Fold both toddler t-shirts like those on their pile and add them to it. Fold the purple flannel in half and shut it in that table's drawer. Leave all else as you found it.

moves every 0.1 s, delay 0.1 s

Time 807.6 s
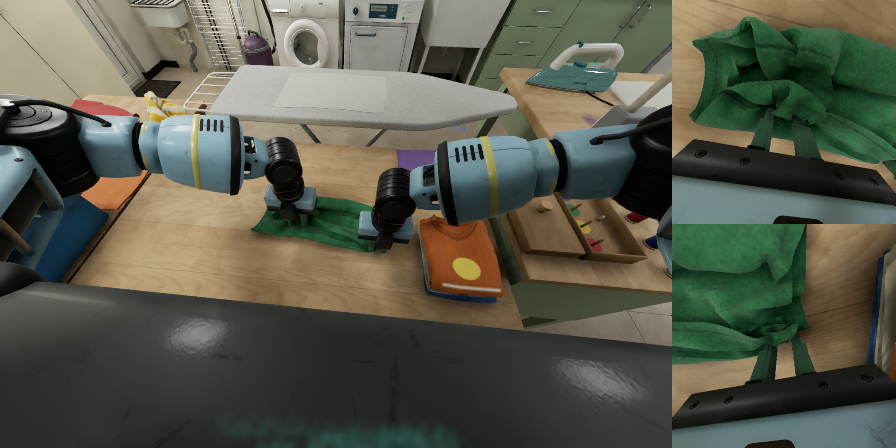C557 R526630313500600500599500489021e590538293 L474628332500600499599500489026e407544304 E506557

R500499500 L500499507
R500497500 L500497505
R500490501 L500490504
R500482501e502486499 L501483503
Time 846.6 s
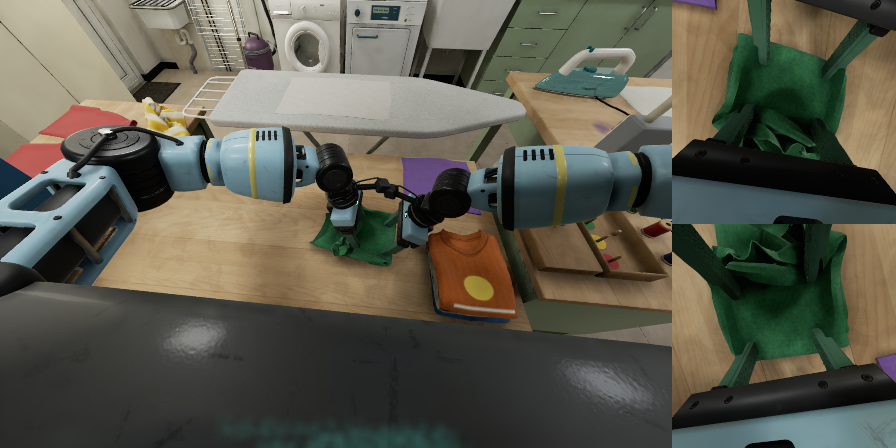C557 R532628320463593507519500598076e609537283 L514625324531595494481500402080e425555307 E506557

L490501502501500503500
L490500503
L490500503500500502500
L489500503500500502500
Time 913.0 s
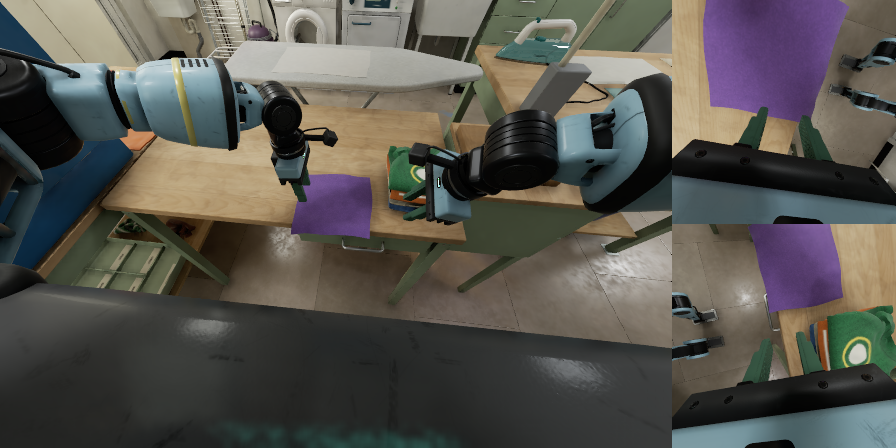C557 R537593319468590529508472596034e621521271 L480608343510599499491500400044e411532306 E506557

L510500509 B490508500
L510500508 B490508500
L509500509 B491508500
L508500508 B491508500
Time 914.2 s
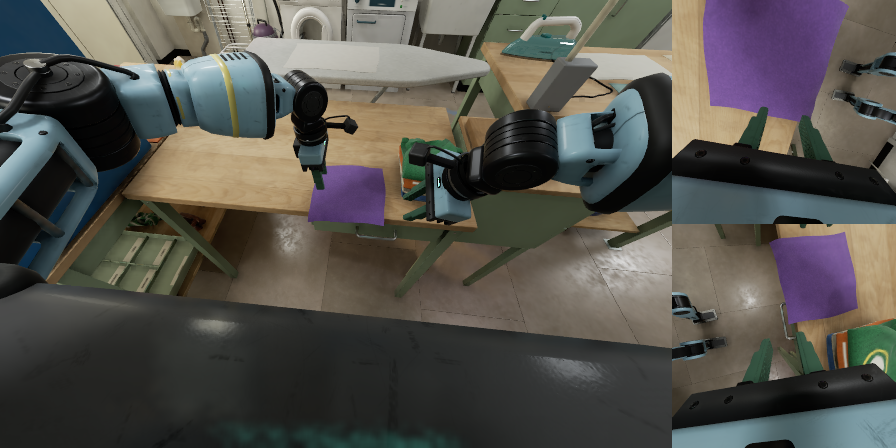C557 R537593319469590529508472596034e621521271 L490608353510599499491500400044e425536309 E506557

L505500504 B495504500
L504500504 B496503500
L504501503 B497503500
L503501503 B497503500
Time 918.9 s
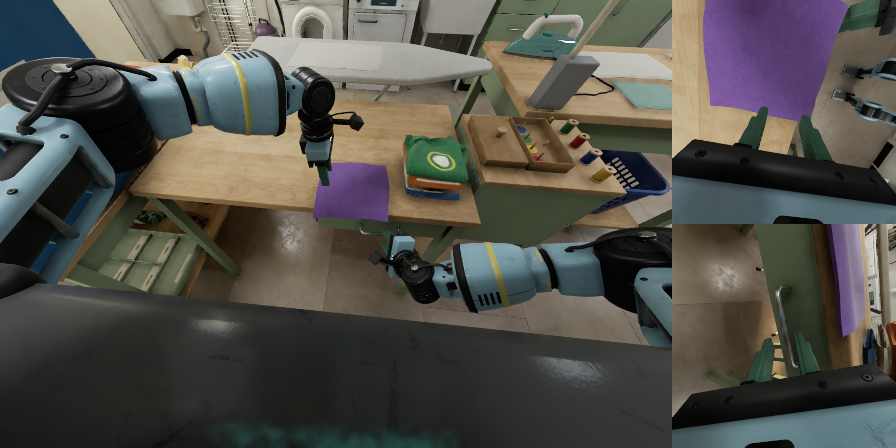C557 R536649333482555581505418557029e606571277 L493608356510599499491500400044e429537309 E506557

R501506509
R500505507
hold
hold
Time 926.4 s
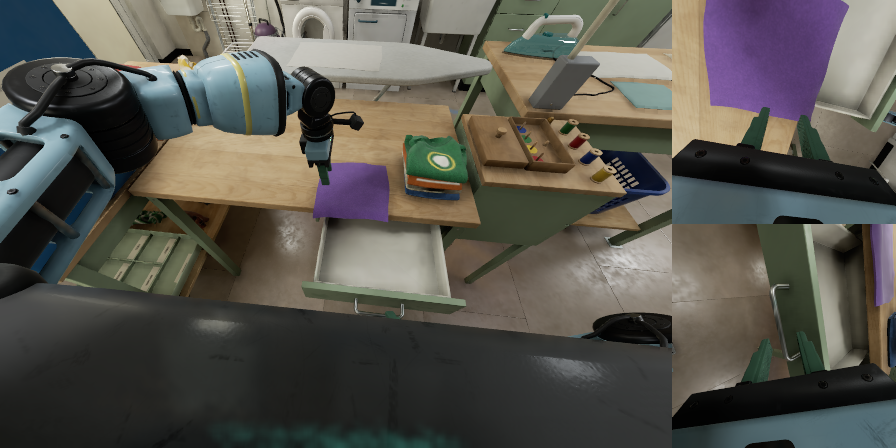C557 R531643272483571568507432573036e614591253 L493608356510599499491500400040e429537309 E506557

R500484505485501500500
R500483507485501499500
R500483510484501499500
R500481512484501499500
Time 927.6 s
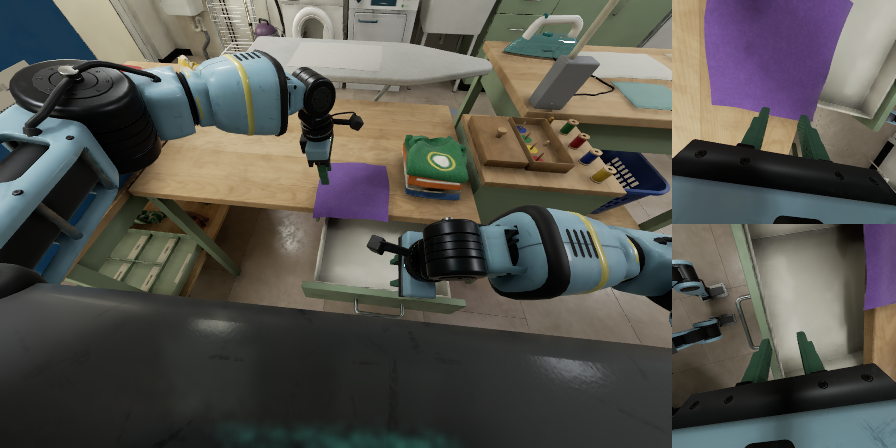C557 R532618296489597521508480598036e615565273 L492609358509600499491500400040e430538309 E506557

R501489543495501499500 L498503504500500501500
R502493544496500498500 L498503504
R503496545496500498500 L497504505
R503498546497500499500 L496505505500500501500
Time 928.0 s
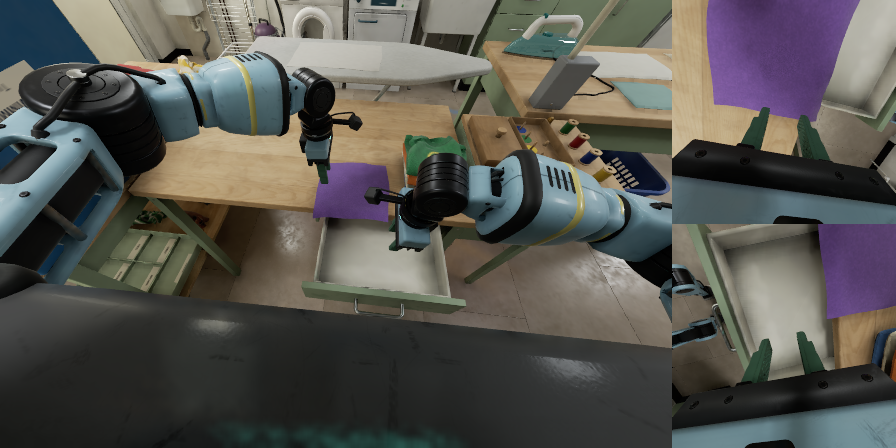C557 R533613314492599514508487599036e610560279 L492610359508600499491500400040e431538309 E506557

R503499547497500499500e482492514 L496506506
R503499548497500499500 L496506506500500501500
R503499546498501499500 L496507506500500501500
R502500542498501498500 L496508506501500501500
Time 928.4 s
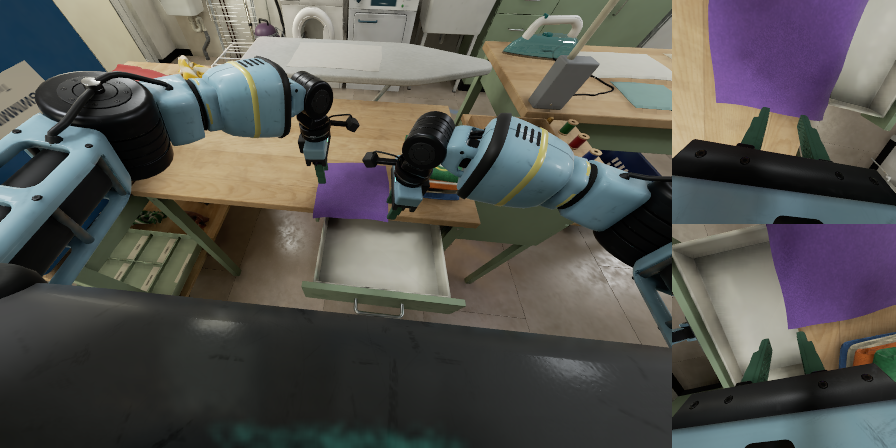C557 R534613335493599508508492599036e602557285 L490613362507600499491500400040e433540309 E506557

R502500538498500498500 L497508505501500501500
R502501531498500499500 L498508504500500501500
R502502526498500499500 L498508504500500501500
R502507523498500499500 L499508503500500501500
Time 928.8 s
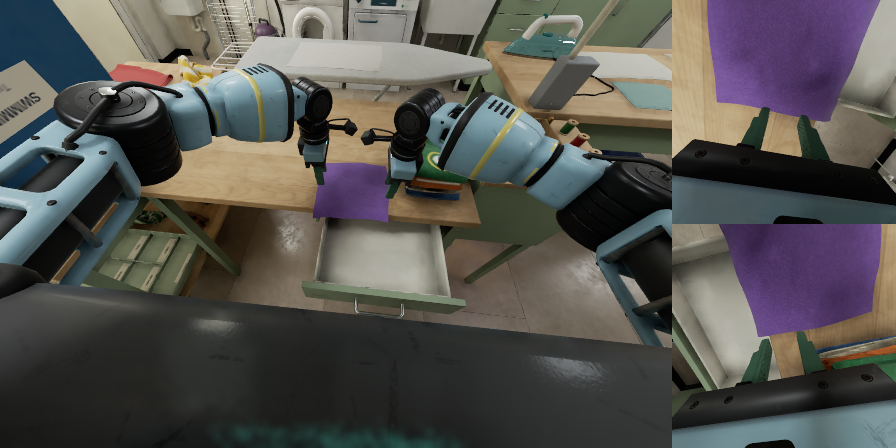C557 R535613350495600504509496600036e591556291 L489616364506600499491500400040e435543309 E506557

R502512521499500499500 L499510502500500501500
R502516518499500499500 L498511502500500501500
R502517516499500499500 L498510503
R501516512 L500508503
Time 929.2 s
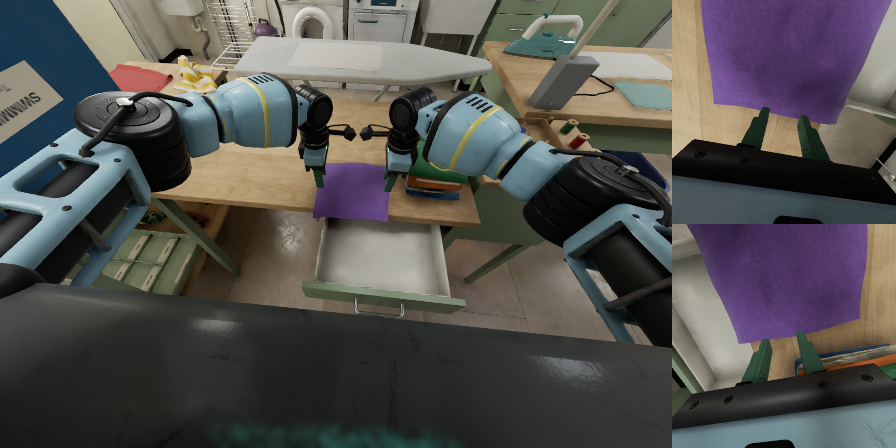C557 R535618359496600501508499600036e580556294 L488620365504600499491500400040e437546309 E506557

R501514508500501499500 L501507502500500501500
R501508504 L501504500
R500502501500500500500
hold
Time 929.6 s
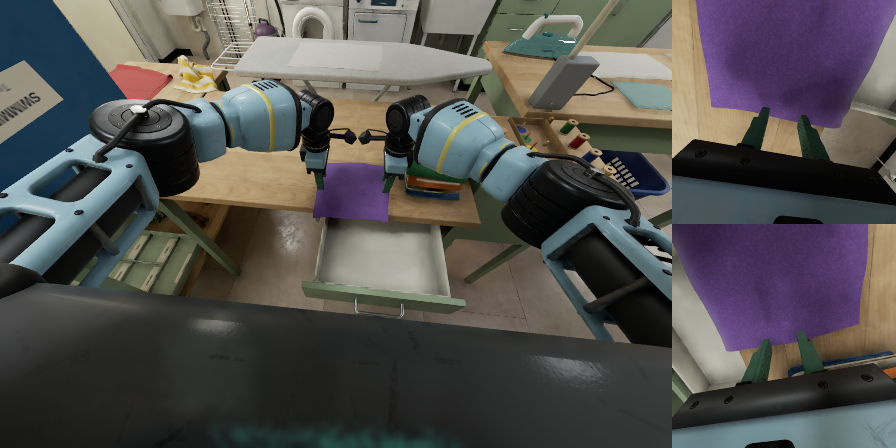C557 R536623362497600500509500600036e574558294 L488623365503600499491499400040e439548309 E506557

hold
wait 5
R499502501500500500504 L501502499
R498504501 L504504499
R497506501500500499500 L506506499
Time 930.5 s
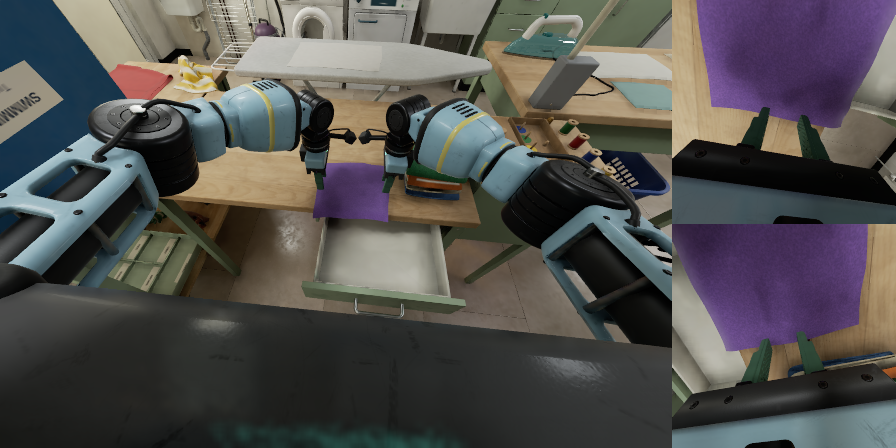C557 R536623362497600500509500600037e573558295 L488623365503600499491500400040e439548309 E506557

R497507501 L506506500
R497507500 L504507500501500501500
R498506500 L503507500
R500505501 L501506500
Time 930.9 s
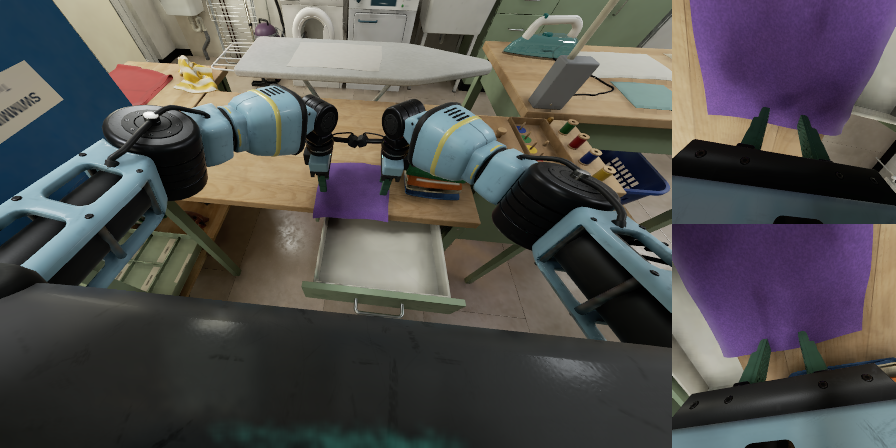C557 R534626363497600500509500600040e571560295 L490626365503600500491500400040e441550308 E506557

R500506501500500499500 L500505500
R499505500 L500505500
R499505500 L500505500
R500504500 L500504500500500501500
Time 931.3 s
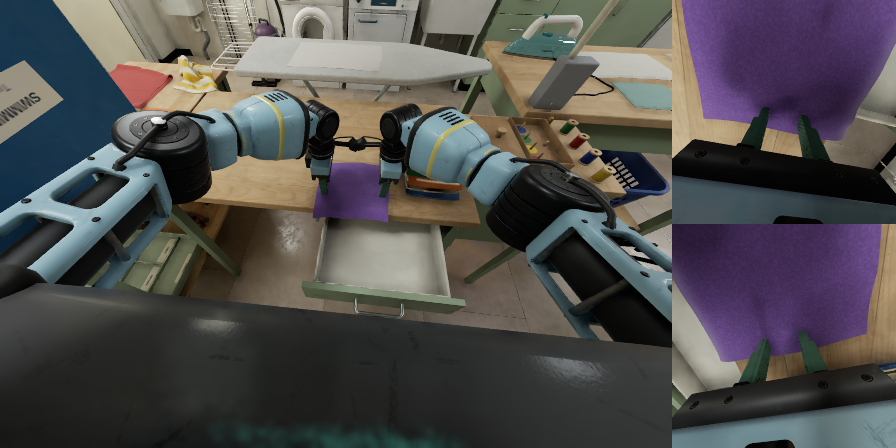C557 R534628363498600500509500600040e569561295 L491628365502600500491500400040e442551308 E506557

R500503500 L500504500
hold
hold
R501502500500500500497 L500503500499500500497
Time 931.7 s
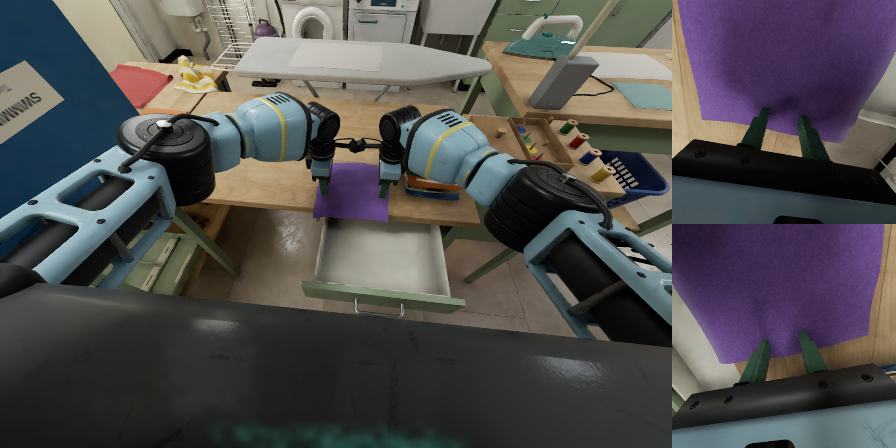C557 R534629363498600501509500600040e568561295 L491629366502600500491500400040e443552308 E506557

hold
R500502500499500500497 L500503500500500500497
hold
R500502500500500500497 L499503500500500500497
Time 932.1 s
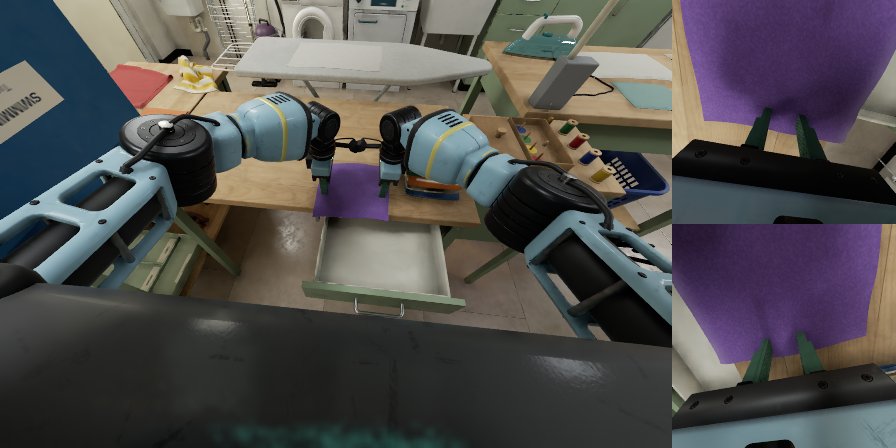C557 R534629363498600500509500600035e568561295 L491629366501600500491500400035e444552308 E506557

hold
R501502500500500500497 L499503500500500500497
hold
R501502500500500500497 L499503500500500500497
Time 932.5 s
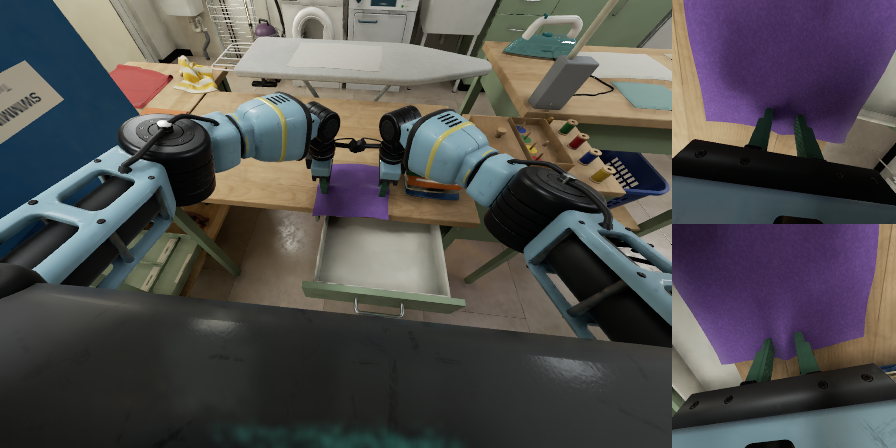C557 R534629363498600501509500600029e568561295 L491629366502600500491500400030e443552308 E506557

hold
R501502500500500500497 L500503500499500500497
hold
R500502501499500499497 L499503499500500500497
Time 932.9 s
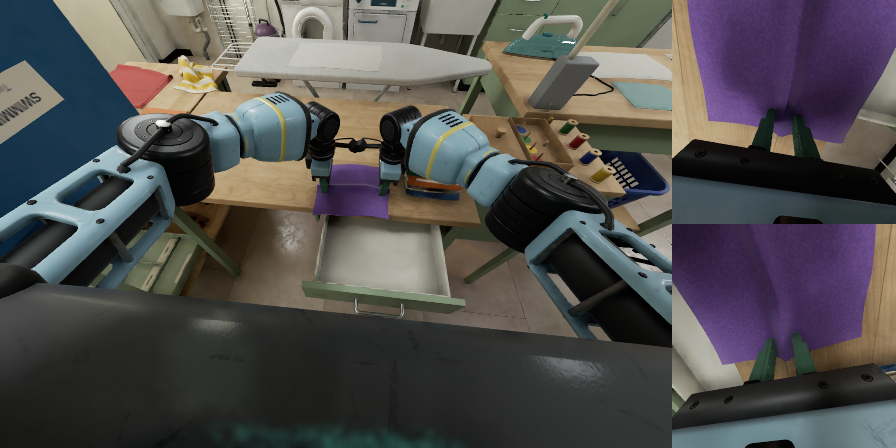C557 R534629363498600501509499600023e569561295 L491629366502600500491500400025e443552308 E506557

hold
R500502500500500500497 L499503500500500500497
hold
R501502500500500500497 L500503500499500501497
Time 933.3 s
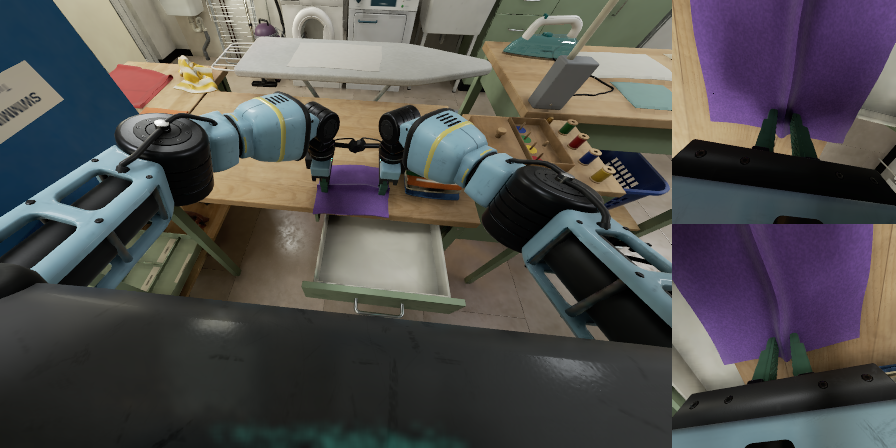C557 R534629363499600500509500600018e568561295 L491629366502600501491501400019e443552308 E506557

hold
R501502500500500500497 L500503499500500500497
hold
R500502500500500500497 L499503499499499500497
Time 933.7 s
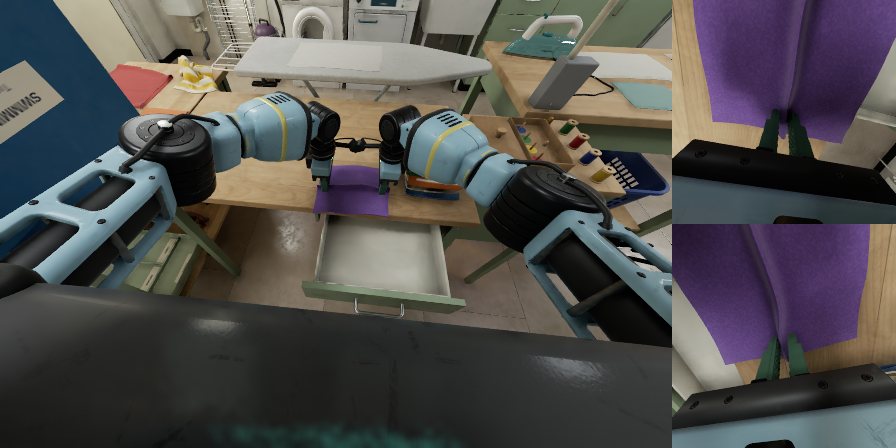C557 R534629363499600501509499600012e568561295 L491629366502600500491501400014e443552308 E506557

hold
R500502500499500500497 L500503500500500500497
hold
L499503499499500500497
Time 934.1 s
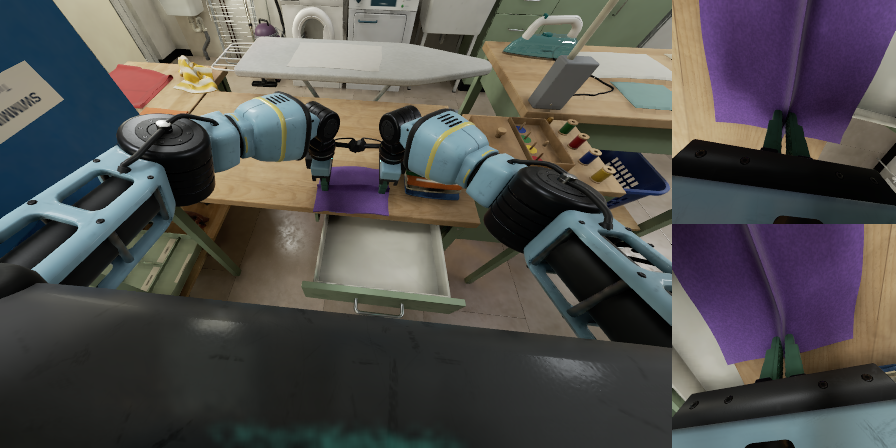C557 R534629363499600500509500600005e568561295 L491629366502600500491500400007e443552308 E506557

hold
hold
hold
R501500500500500500504 L500501499
R501497499 L500498499
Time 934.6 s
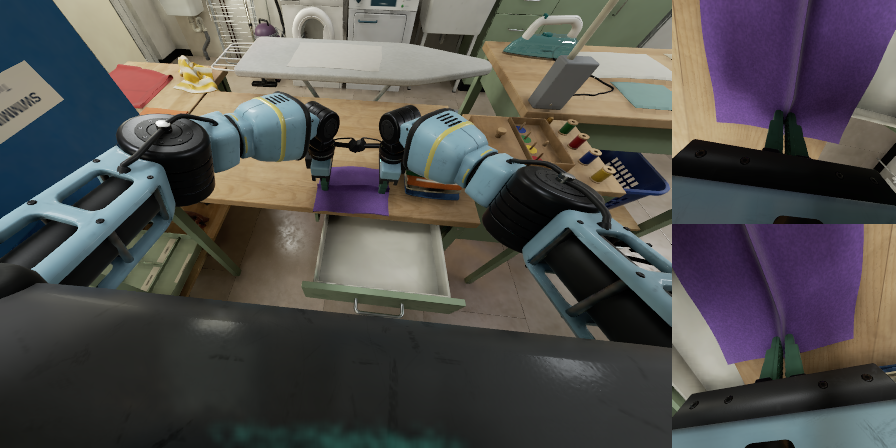C557 R534629363499600500509500600005e568561295 L491629366502600500491500400005e443552308 E506557

R501493499 L499494500e498492501
R500489499 L499490500
R500487499e505491502 L500487499
R500487499e505490502 L499487498
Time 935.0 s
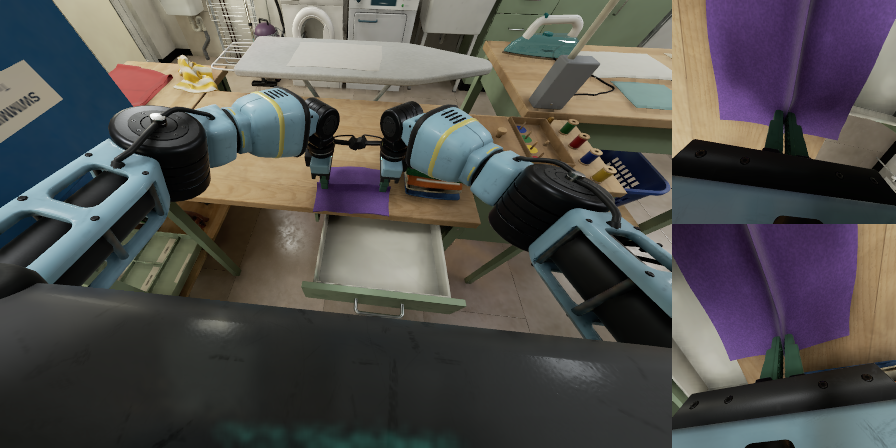C557 R534626362498600500509500600005e570560295 L490626365502600500491500400005e442549308 E506557

R500486499 L499485499
R500484499 L499484499
R500482498 L500482498
R500480497 L500480497
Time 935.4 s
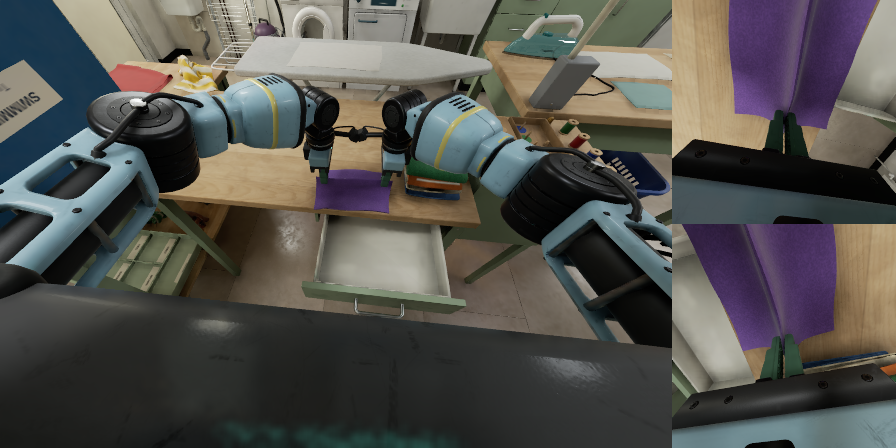C557 R534619362499600500509500600005e573556295 L490620364502600500492500400005e440545309 E506557

R500479497 L499479497
R500479497 L499479497
R500479497 L500479496500500500500
R500479496501500500500 L500480496501500500500e493484500
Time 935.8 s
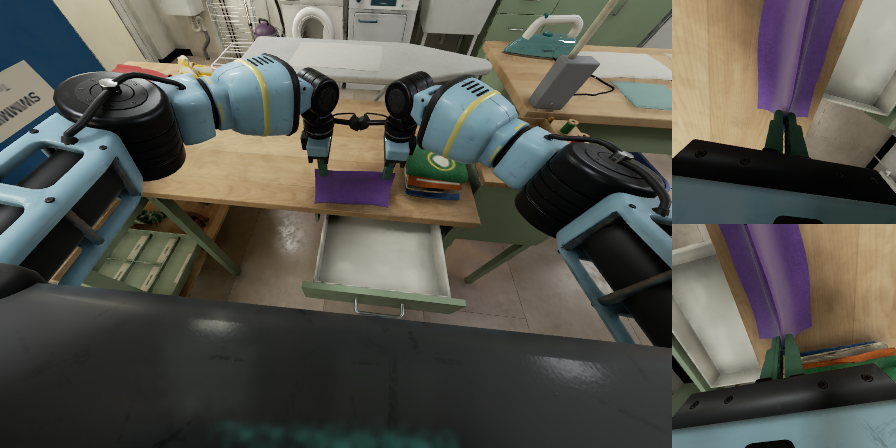C557 R534610361498600500509500600005e576552295 L490611363502600500491500400005e437540309 E506557

R500479494502500500500 L499479495502500500500
R499479493502500500500 L499479494
R499482493 L499481494501500500500
R499487494501500499500 L499486494501500500500
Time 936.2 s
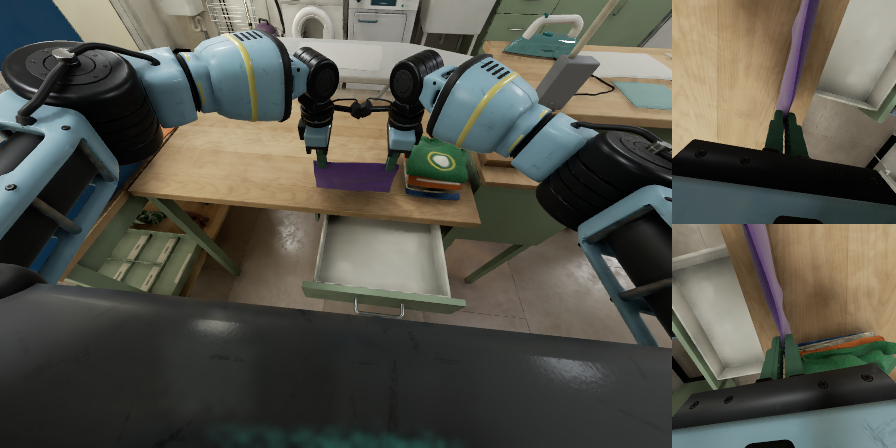C557 R534601358498600503509497600005e580548295 L490601361502600502491502400005e433533309 E506557

R500493497 L499492497
L499498499
hold
hold
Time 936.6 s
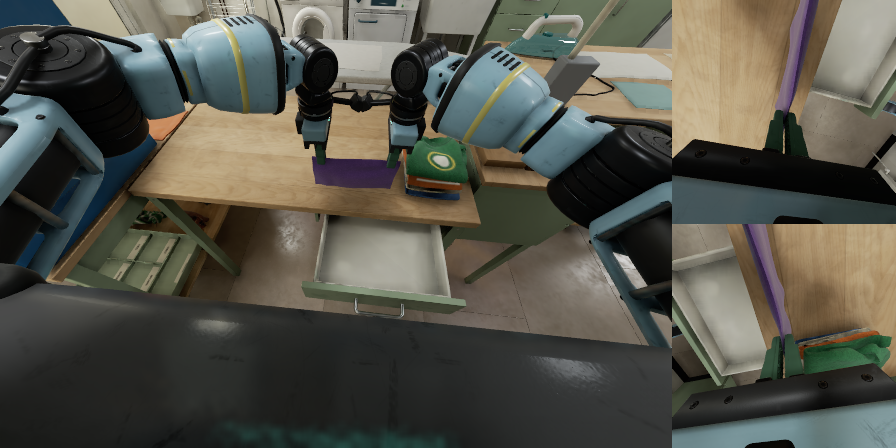C557 R534597357499600504509496600005e582547295 L490597360502600503491503400005e430531309 E506557

hold
hold
R501500500
hold
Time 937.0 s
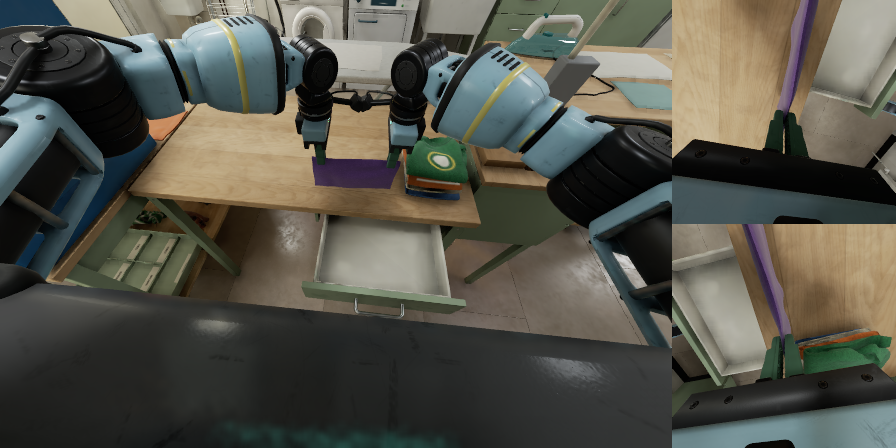C557 R534597357499600504509496600005e582547295 L490597359502600503491503400005e430531309 E506557

hold
R500500500
L500500500
hold
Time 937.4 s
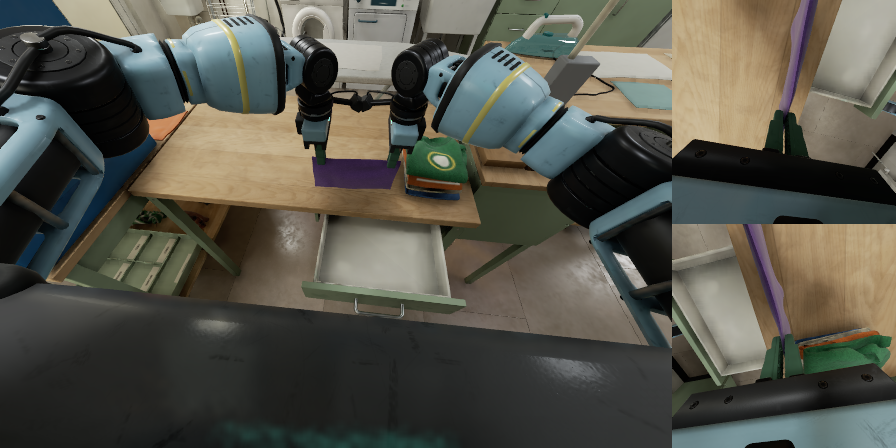C557 R534597357499600504509496600005e582547295 L490597359502600503491503400005e430531309 E506557

hold
hold
hold
hold
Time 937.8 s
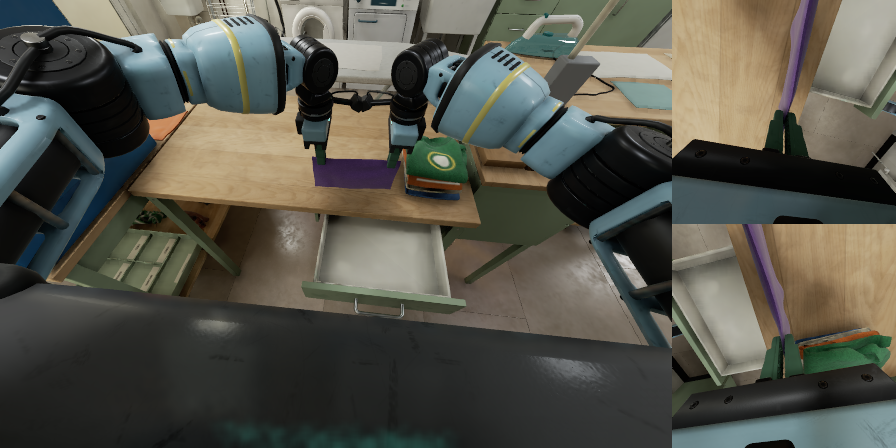C557 R534597357499600504509496600005e582547295 L490597359502600503491503400005e430531309 E506557

hold
hold
R501500494502500500500e509497498 L501500494502500500500
R502500488503500500500 L502500487504500500500
R504500483504500500500 L504500482504500500500
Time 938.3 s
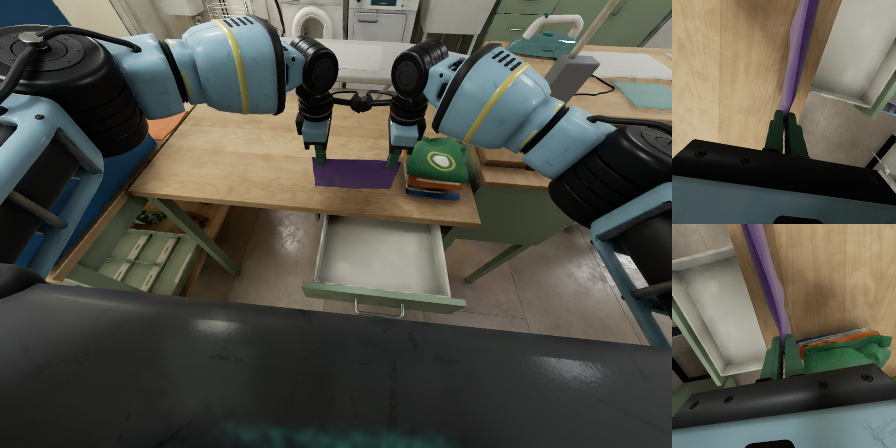C558 R534597356499600505509495600005e584546294 L490598358502600504491504400005e430530308 E506557

R504501479504500500500 L506500479504500499500
R506501479505500500500 L507501479505500499500e491491498
R507501480505500500500 L508501480505500500500e495491498
R510503480505500499500 L510503479505500500500e499494499
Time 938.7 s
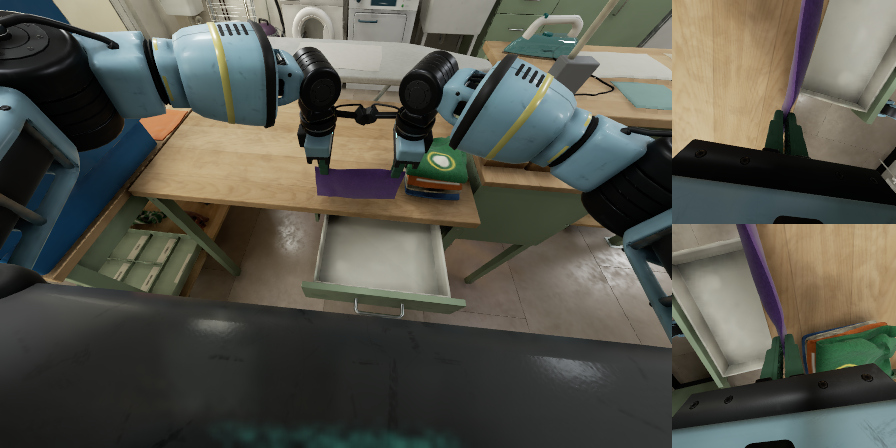C557 R536598348499599512509488599005e594547291 L492598350503599511492511401005e425527308 E506557

R513505480505500499500 L513504479505500499500e501494499
R515507481505500499500 L515507480505500499500
R516508482505500500500 L517508481506500500500
R515510484505500500500 L516510484506500500500
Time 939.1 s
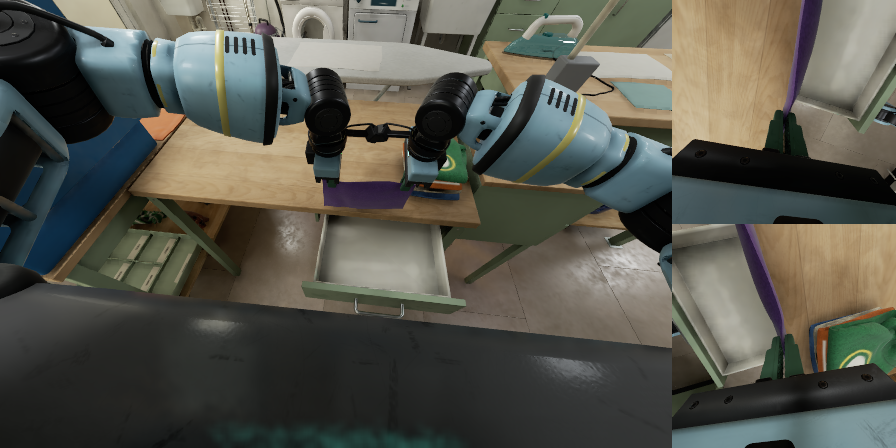C557 R541600339501598520509480598005e604549285 L498600341504598519492519402005e425525307 E506557

R514511486505500499500 L515510487505500499500
R513513489505500499500 L513513490505500499500
R513514491505500499500 L512515492505500499500
R513517493505500500500 L512517493505501500500
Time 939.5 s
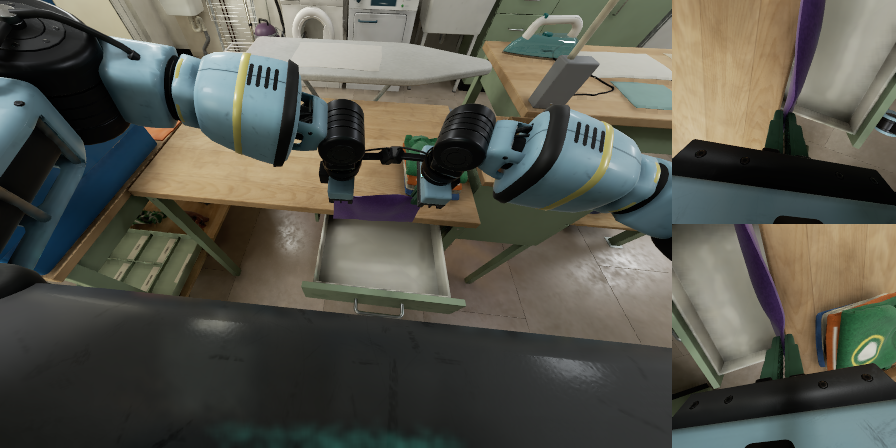C557 R547604333501596527509473596005e613552279 L504605336504596527492527404005e430526308 E506557

R512519494505500500500 L511518494505501500500e514505501
R510520495505500500500 L509518495505500499500
R507518497504500499500 L506518497505500499500
R505517499503500499500 L503518499
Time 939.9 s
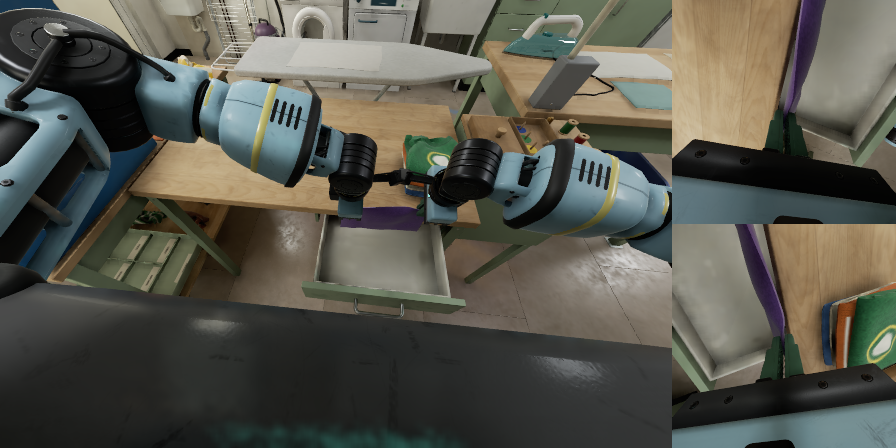C557 R552612330501594534508466594005e618556273 L509612333505594534492534406005e436529309 E506557

R503516500503500500500 L502517501502500500500
R502517500503500500500e501505497 L502517501503500500500
R502516501 L502517501503500500500
R502515501502500500500 L502515501502500500500
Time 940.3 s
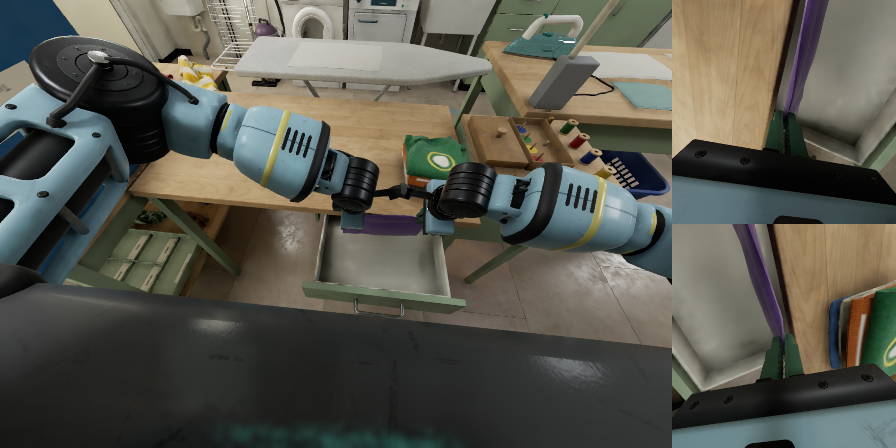C557 R554620330502592538508462592005e619559271 L510620333505593538492538408005e439534309 E506557

R501516500503500500500 L501514500502500500500
R500514499 L500513499502500499500
R500512497 L500513497502500499500
R500511495501500499500 L499512495
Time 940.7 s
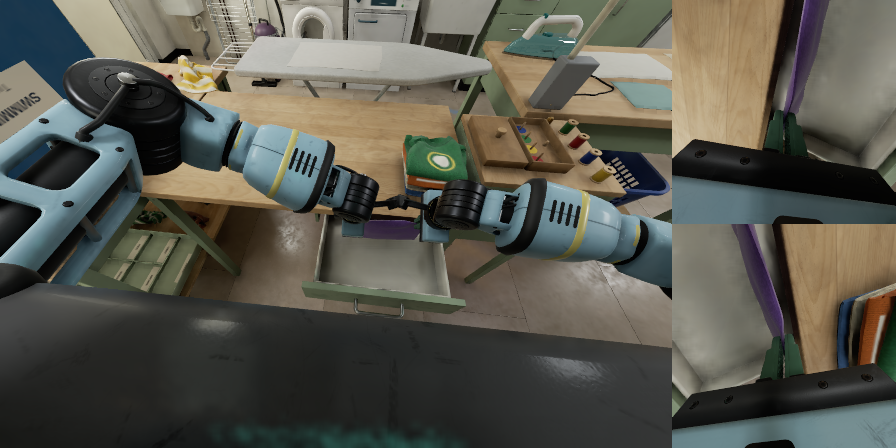C557 R554626330502591541508459591005e619562270 L511626333506591540492540409005e440538309 E506557

R500511493 L499511493501500500500e505504500
R499512491501500500500 L499511492
R499512491 L500511492501500500500
R499511492 L499511492
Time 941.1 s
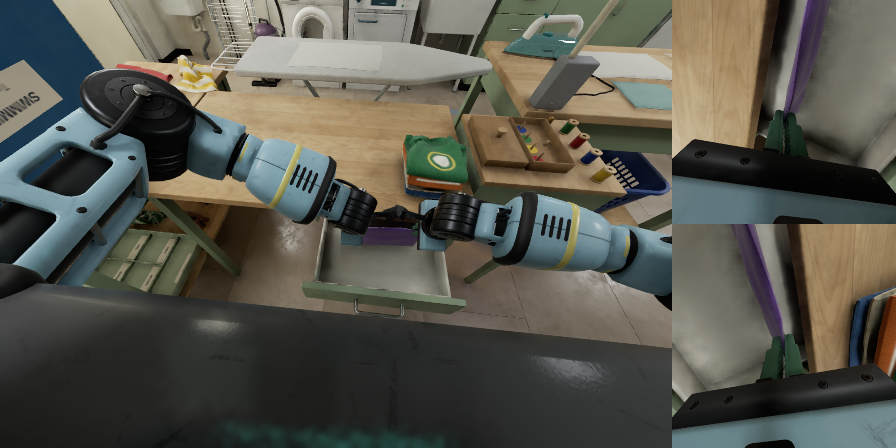C557 R554631327503591542508458590005e619565269 L510631330506591541492542410005e442541309 E506557

R499512491 L498512492
R499511491 L499512491
R499511490 L499512489
R499511490 L499510489
